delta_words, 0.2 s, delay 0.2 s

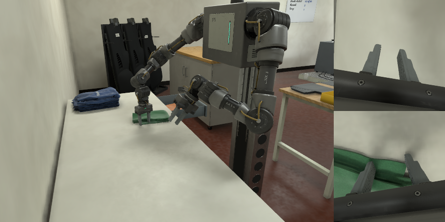R -162 631 1416, 0 100 1, -78 0 -63, 56. L 24 446 1017, -59 81 -8, 74 57 35, 32. Base. Camera 1446, -1 36 93, 100 2 0

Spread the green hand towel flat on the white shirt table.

R up 6 away 4 cw 4 close 5 L left 1 B500500500
